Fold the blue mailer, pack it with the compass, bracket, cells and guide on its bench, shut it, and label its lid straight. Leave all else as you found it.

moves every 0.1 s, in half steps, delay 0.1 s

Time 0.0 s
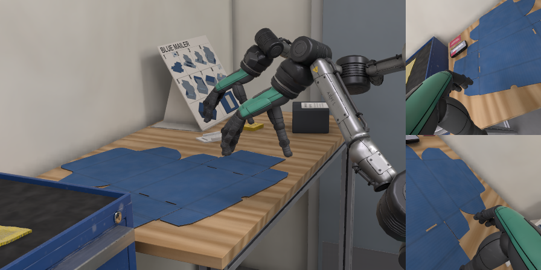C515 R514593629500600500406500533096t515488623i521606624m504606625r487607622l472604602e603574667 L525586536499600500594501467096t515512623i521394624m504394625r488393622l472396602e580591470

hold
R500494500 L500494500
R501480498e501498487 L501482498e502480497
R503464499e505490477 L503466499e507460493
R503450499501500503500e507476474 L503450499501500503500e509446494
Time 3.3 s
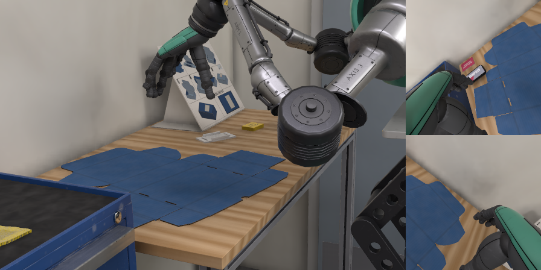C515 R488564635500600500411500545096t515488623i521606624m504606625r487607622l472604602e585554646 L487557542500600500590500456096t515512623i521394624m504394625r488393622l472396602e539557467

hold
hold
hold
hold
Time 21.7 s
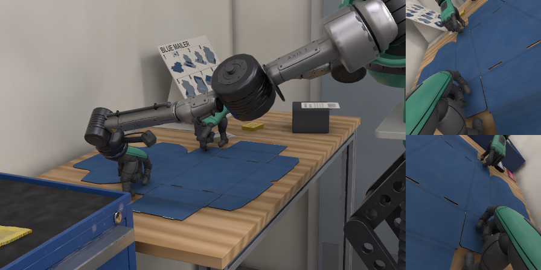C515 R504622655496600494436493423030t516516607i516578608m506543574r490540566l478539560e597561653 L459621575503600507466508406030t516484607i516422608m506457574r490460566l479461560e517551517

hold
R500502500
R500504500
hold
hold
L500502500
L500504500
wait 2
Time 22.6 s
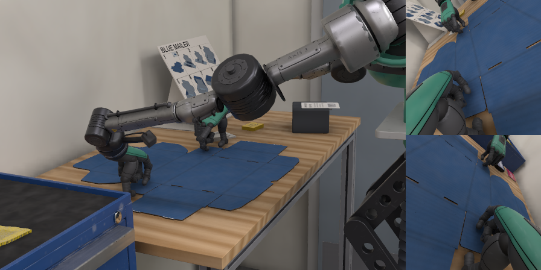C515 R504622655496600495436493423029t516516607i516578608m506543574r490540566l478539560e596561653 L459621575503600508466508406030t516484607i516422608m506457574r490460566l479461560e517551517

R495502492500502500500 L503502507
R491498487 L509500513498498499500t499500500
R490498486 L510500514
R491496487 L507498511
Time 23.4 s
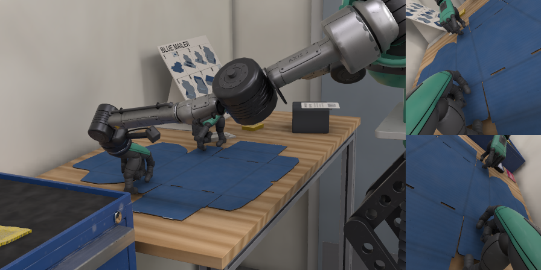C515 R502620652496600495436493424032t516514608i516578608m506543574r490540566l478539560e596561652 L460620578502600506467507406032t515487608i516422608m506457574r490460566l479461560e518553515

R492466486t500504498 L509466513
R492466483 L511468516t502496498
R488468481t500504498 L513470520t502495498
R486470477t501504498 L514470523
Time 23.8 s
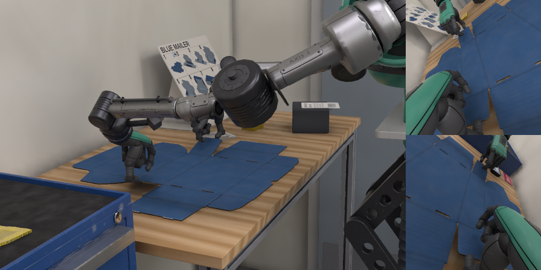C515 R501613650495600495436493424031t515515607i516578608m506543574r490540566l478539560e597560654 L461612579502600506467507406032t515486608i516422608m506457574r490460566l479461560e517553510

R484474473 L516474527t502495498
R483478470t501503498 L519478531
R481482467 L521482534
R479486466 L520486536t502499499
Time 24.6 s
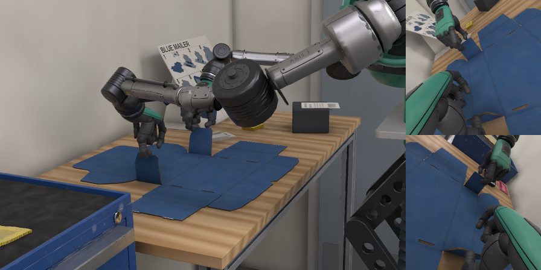C515 R494604638494600494436492424026t516520606i516578608m506543574r490540566l478539560e592559651 L468603592502600508466508406026t517480605i516422608m506457574r490460566l479461560e518554512

R481516469473500523500t500496501 L520518529533500485500t501504501
R483524470469500527500t500495501 L518526528538500484500t501506501
R483530478467500526500t500495501 L513528527540500485500t500505501
R484526480470500526500 L508526524536500487500
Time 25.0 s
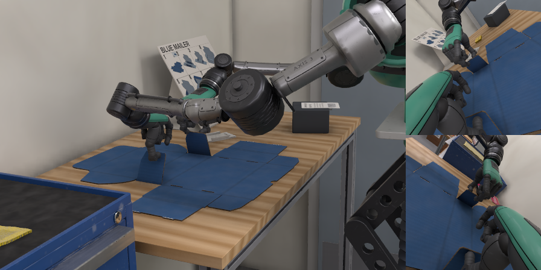C515 R490606630478594474439467428030t516516607i516578608m506543574r490540566l478539560e594566646 L473606599512594532468534412030t517484607i516422608m506457574r490460566l479461560e522560515

R486532484476500523500 L507530519529500488500
R489534488482500517500 L504532517523500491500
R490532494489500510500 L499530513513500494500t499500500
R490526496495500504500 L501526510506500499500
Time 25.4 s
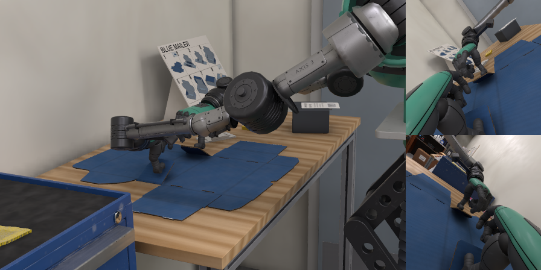C515 R487612627467586460445448435031t516515607i516578608m506543574r490540566l478539560e591568640 L474611603518585549471552420032t517486607i516422608m506457574r490460566l479461560e523559523

R494516498 L504516505t499499499
Rt500500499 L502506501500500500500
hold
Rt499501499 Lt500499499
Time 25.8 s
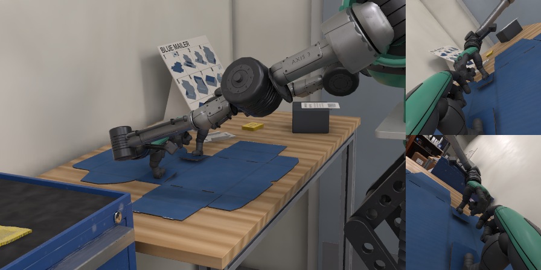C515 R486615626465584459446446436031t516515607i516578608m506543574r490540566l478539560e588567638 L474614605518584551472555421031t516485607i516422608m506457574r490460566l479461560e522553531

R499498502 L500500500e500510488
R503486502502500497500 L498488496496500500500e504532455
R507470504506500494500 L499472490492500502500e504544429
R510460504509500494500 L501460487490500505500e502532433
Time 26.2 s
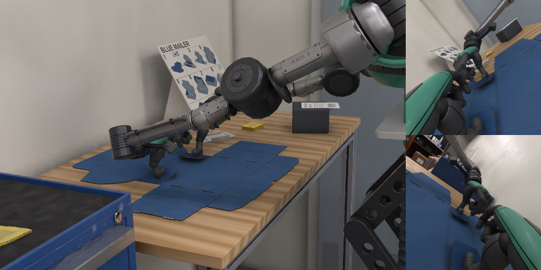C515 R486613627467585460445448435029t515516607i516578608m506543574r490540566l478539560e591568640 L473613604518585549471552420029t516483607i516422608m506457574r490460566l479461560e522558523

R511460505509500494500 L503460488490500505500t500501500
R511462505510500492500e516490527 L502460489491500504500
R521460511513500487500 L502460478484500507500
R548452518523500479500t501500500 L505452451472500511500
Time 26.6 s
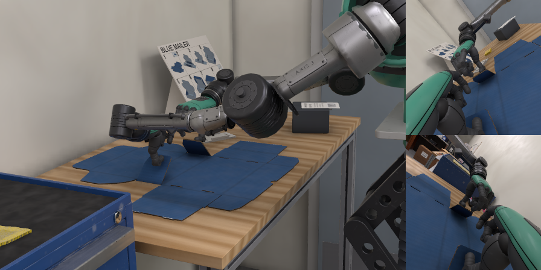C515 R488606628470589466443455432029t515516607i516578608m506543574r490540566l478539560e594567644 L474605602515589543470546416030t516484607i516422608m506457574r490460566l479461560e522560516

R574456521527500477500 L515456424466500512500
R597472519523500479500 L527470404469500511500
R610490513518498483500 L538488399476500508500
R611502508516498486500 L544502400481500507500
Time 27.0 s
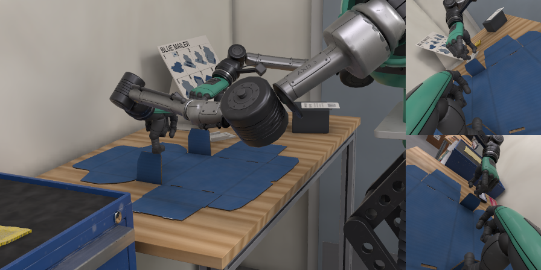C515 R503598633484597482437476426029t516516607i516578608m506543574r490540566l478539560e606565655 L477597587508597523468524409030t516484607i516422608m506457574r490460566l479461560e521559497

R608516502512500489500 L550516406485502505500e525488400
R603534490506500490500 L557532413489502503500
R603546482505500492500 L564544417493500500500
R602548481504498493500 L566548418493500500500
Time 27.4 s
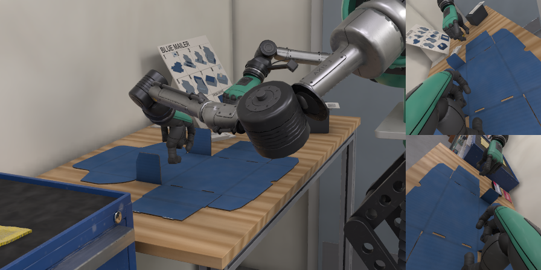C515 R529603633492599492436489424029t516516607i516578608m506543574r490540566l478539560e631563663 L490602564503599511467511406030t516484607i516422608m506457574r490460566l479461560e530556471

R590550481503498495500e581478511 L557550427
R567556483502500497500 L545554448496502500500
R545558488 L530556467
R528552494 L519550481
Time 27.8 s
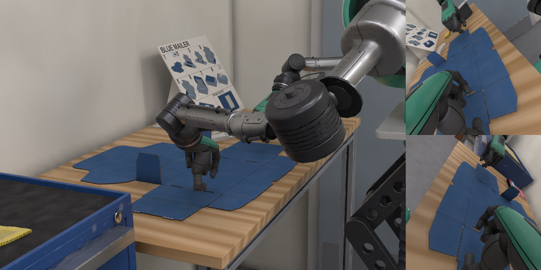C515 R546614630495600495436493424029t516516607i516578608m506543574r490540566l478539560e644560664 L501613551503600507466507406030t516484607i516422608m506457574r490460566l479461560e537553460

R514542497 L512542489500500500500
R506528499 L505528496
R501516498 L501518498
R500506500
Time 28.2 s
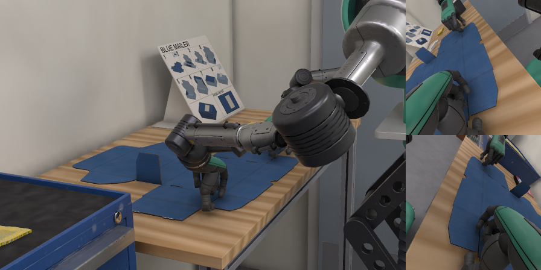C515 R549621629495600495436493424029t516516607i516578608m506543574r490540566l478539560e646561663 L503621549503600507466507406030t516484607i516422608m506457574r490460566l479461560e539555459

hold
hold
R494500494t500499500 L506500506
R489498488 L510500514
R488498485t499499500 L511500516
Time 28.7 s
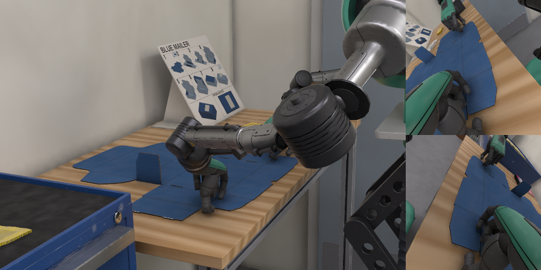C515 R549622629495600495436493424029t516516607i516578608m506543574r490540566l478539560e645562663 L504621549502600507466507406030t516484607i516422608m506457574r490460566l479461560e539555460

R491498487 L509500513
R495492490 L506494509
R496484491t500501500 L506488509
R495476492 L505478510t501499500
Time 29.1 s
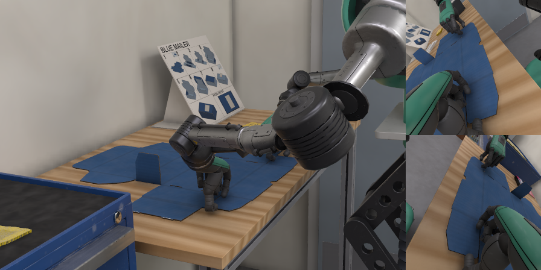C515 R547621626495600495436493424032t515514608i516578608m506543574r490540566l478539560e644563662 L505621552502600506466507406032t515486608i516422608m506457574r490460566l479461560e539556460

R495470490t501503499 L507470511t501498499
R492466486t501504498 L509466513t501497499
R492466483 L510466514t501496498
R489466479t501505497 L513468517t501495498
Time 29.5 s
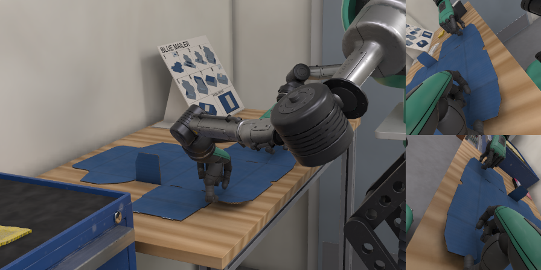C515 R546616626495600495436493424033t515513608i516578608m506543574r490540566l478539560e643562663 L506616553502600507466507406033t516487608i516422608m506457574r490460566l479461560e538554460

R488470478t502506497 L514470523t501494497
R487472473 L516472527
R484476469 L520476529
R481480467 L522480533t500496498
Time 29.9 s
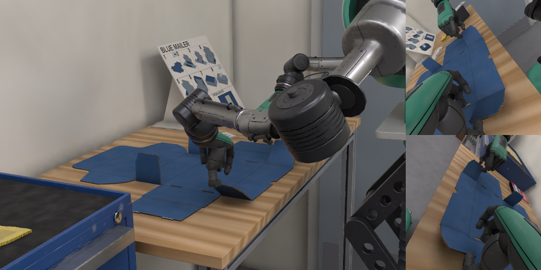C515 R544609622495600496436494424029t516517607i516578608m506543574r490540566l478539560e641562664 L507608556502600506466507406030t516485607i516422608m506457574r490460566l479461560e537553460

R479486466 L523486535
R479492463 L523492538
R479496463497500501500t500499500 L522498540t500501500e493512519
R479504463490500508500t500498501 L521506537510500495500
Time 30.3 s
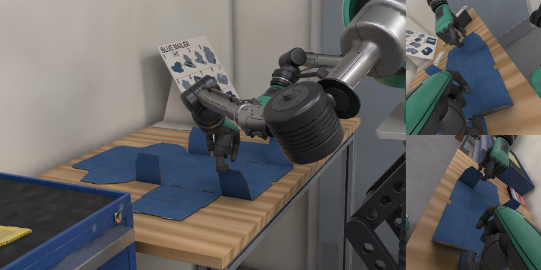C515 R540604614495600495436493424026t516520605i516578608m506543574r490540566l478539560e634565661 L512603564502600507466507406025t516480605i516422608m506457574r490460566l479461560e534555464

R479510463480500516500t501497501 L523512535524500489500t500503501
R481516467472500522500t500496501 L520518532533500485500t499504502
R481512469469500527500t500497501 L519520531538500484500t500505501
R487518473469500527500 L517520525540498485500t500503501
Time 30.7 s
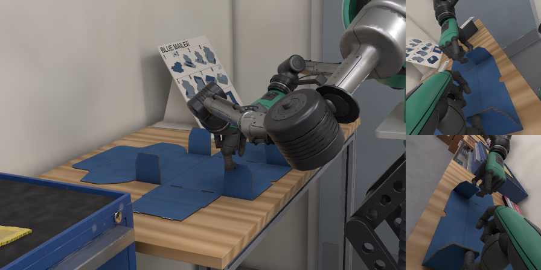C515 R535606606483596480438474426029t517517607i516578608m506543574r490540566l478539560e637570657 L517605572509597524467526409029t516483607i516422608m506457574r490460566l479461560e538560465

R492526476471500527500t500498500 L517526518537498486500
R496532481476500523500 L518532513531500489500t499502500
R498534485482502517500 L514534511524500492500
R499532487487502509500 L512532507515500495500t500501500
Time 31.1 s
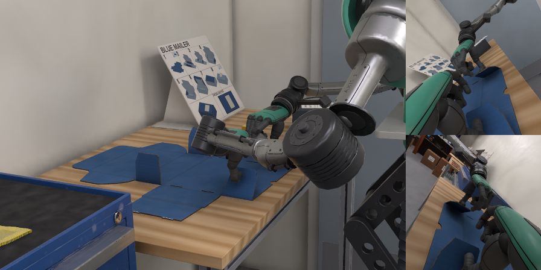C515 R533610601469588463444452433030t516515607i516578608m506543574r490540566l478539560e641574651 L520610576517588545471548417031t516485607i516422608m506457574r490460566l479461560e544566466

R499526490495500504500 L510526504507500497500
R502516494t499500500 L506516502503500499500t501500500
R502506497499500502500
Lt501499499
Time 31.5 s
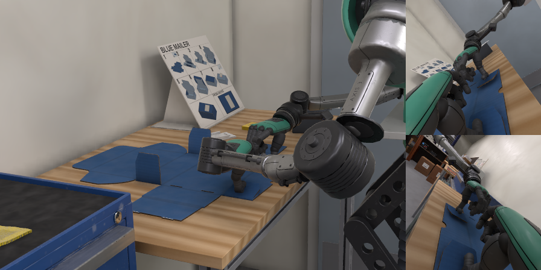C515 R533615599465584459446446435030t516515607i516578608m506543574r490540566l478539560e642578647 L522614578518584551472555421031t515485607i516422608m506457574r490460566l479461560e548571468

R500502500
hold
R499494502501500498500t501501499 L500496500498500499500
R500458512508500491500 L490460496489500503500
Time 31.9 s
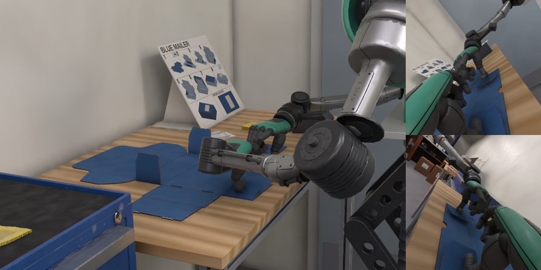C515 R533615599465584459446446436030t515515607i516578608m506543574r490540566l478539560e642578647 L522615577518584551471554421030t515484607i516422608m506457574r490460566l479461560e548570467

R499422523518500483500 L478424491479500508500t502500500
R500420545527500477500 L461418480468500513500t501500500
R504440564530500474500t500499500 L445440468463500514500t499500500
R508470585527500477500 L428468452466500512500t499500500
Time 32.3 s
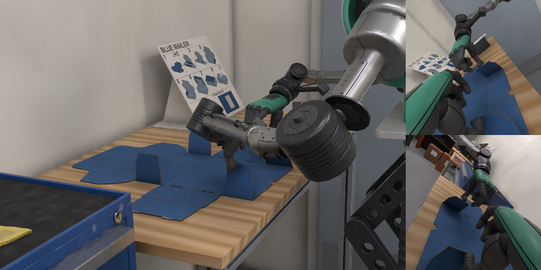C515 R534602606476593472440463429029t516517607i516578608m506543574r490540566l478539560e639570656 L516601574512593534468537412030t517484607i516422608m506457574r490460566l479461560e541562464

R509492598521500482500 L419492444476500508500
R510504603517498485500 L414504441481500507500e477474502
R512510602516498486500 L414510441481500507500
R508522600511500490500 L415522447484500507500
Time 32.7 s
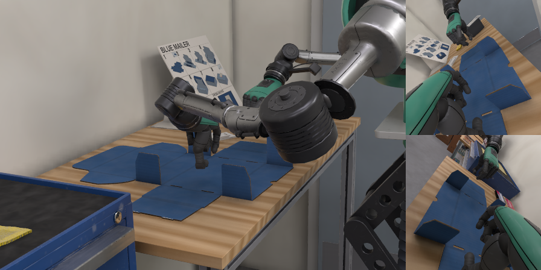C515 R536601630490599488437485424030t516516607i516578608m506543574r490540566l478539560e636561665 L496600559506599515467516407030t516484607i516422608m506457574r490460566l479461560e533553465

R504536599507500493500 L417538452490500505500
R502546598506500494500 L416544454491500504500
R501546593508500495500 L419546456492500502500
R500550575 L435550464493500503500
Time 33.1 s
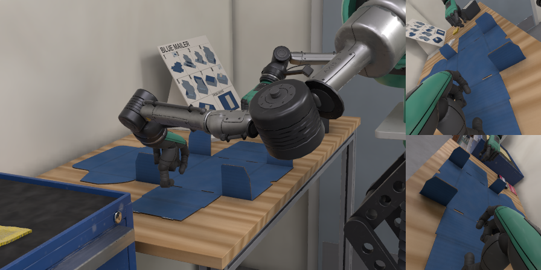C515 R536608649494600492436490424030t516516607i516578608m506543574r490540566l478539560e635560666 L480608549504600509467510406030t516484607i516422608m506457574r490460566l479461560e530555469

R501552555504500498500 L453554473
R501548532 L470548484
R500540514 L486540491
R501530506 L495528497
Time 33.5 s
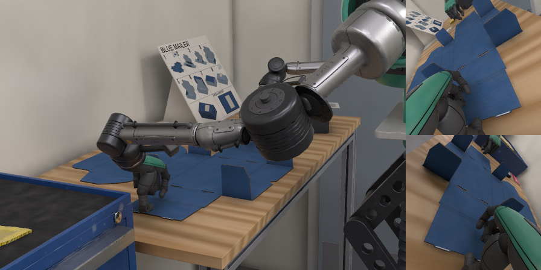C515 R536620660495600494436493424030t516516607i516578608m506543574r490540566l478539560e631562664 L471619544503600507467508406030t516484607i516422608m506457574r490460566l479461560e528558477

R501520503 L498520499
R500510500 L500510500
hold
hold
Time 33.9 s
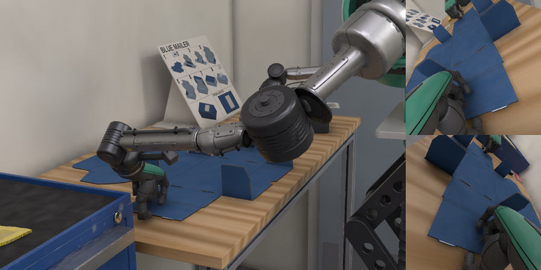C515 R536622660495600495436493424029t516516607i516578608m506543574r490540566l478539560e631563663 L471621544502600507467507406030t516484607i516422608m506457574r490460566l479461560e528559478

hold
R495500492 L505502508
R492498486 L507500511
R491498485 L508496514
R491496487 L505492510
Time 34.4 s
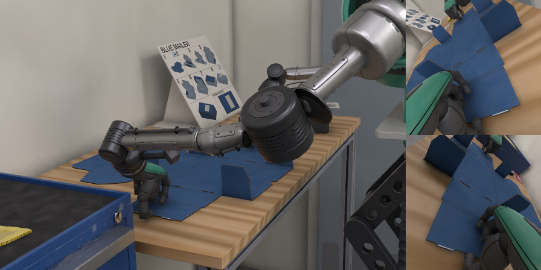C515 R536622658496600495436493424031t516515607i516578608m506543574r490540566l478539560e630563663 L471621545502600506467507406031t516485607i516422608m506457574r490460566l479461560e528559478

R494488487 L505482510
R495476490 L507470511
R493468489t501503499 L509466513
R492466486t501504499 L509466515t501496498
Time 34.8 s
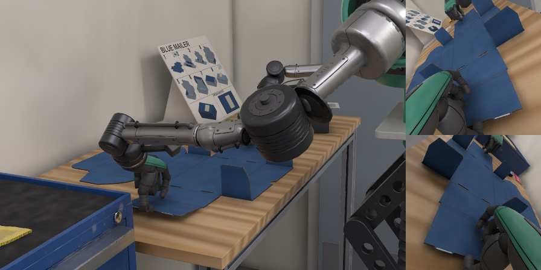C515 R535619658495600495436494424033t516513608i516578608m506543574r490540566l478539560e630563663 L472617546502600506467507406033t515487608i516422608m506457574r490460566l479461560e528558477

R492468483t501505498 L510468518t501495498
R490470482t501506497 L512470519t501495497
R488472478 L514474523t501494497
R485474474t501506497 L516478524t501494497
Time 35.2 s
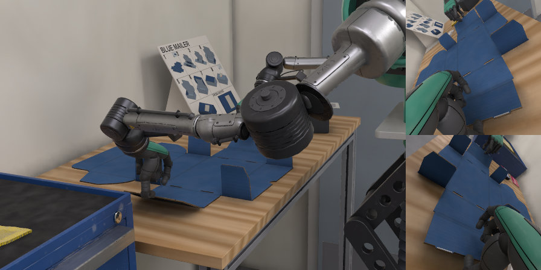C515 R534612656495600496436494423032t516514608i516578608m506543574r490540566l478539560e630561665 L473610548502600506467507406032t516486608i516422608m506457574r490460566l479461560e527556475

R485478472t501506497 L512484519
R487484475 L507494511e497494498
R498498496 L494504494
R512514519 L484514476
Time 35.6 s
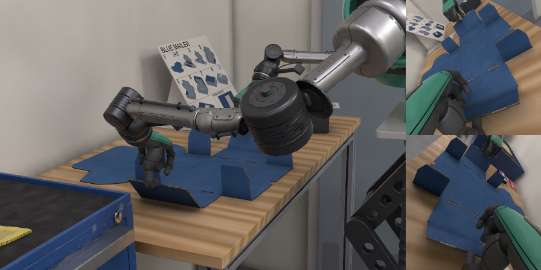C515 R532607653495600495436493423026t516520606i516578608m506543574r490540566l478539560e629560665 L474607549502600506467507406027t517481606i516422608m506457574r490460566l479461560e527555475

R519526531t500499500 L481528469t500501500
R519530531t499496501 L485536474t500503501
R516536524 L492540483t499503501
R511538516t499497501 L495538490
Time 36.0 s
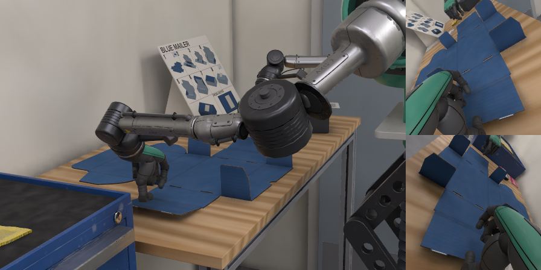C515 R535613658495600495436493424028t516518606i516578608m506543574r490540566l478539560e631561665 L471613544503600507467508406028t517482606i516422608m506457574r490460566l479461560e527556475

R505538508 L498534496
R500532500t500499500 L502530501
R494522491 L508518510t500501500
R490512482 L512508519
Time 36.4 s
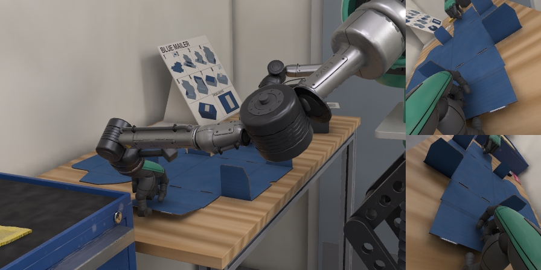C515 R536620659495600495436493424030t516516607i516578608m506543574r490540566l478539560e631563663 L471620544503600507467507406029t516483607i516422608m506457574r490460566l479461560e528558477

R488506478 L515502526
R485498474 L516498527
R484486476e493496503 L516484524
R486474477 L513470520
